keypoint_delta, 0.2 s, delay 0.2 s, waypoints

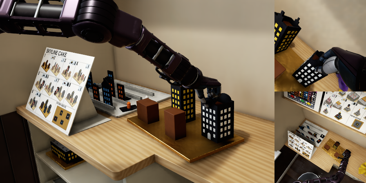R 196 350 909, 22 97 14, 79 -26 56, 1, tips 13 31 106, 19 46 105, 5 44 105, -9 34 50, -18 34 45. Base. Camera 486, -2 31 95, 100 8 0

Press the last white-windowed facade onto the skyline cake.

R501500500497501500504499505t500497500i500502500m500502500r500500500l500500500 B500500500
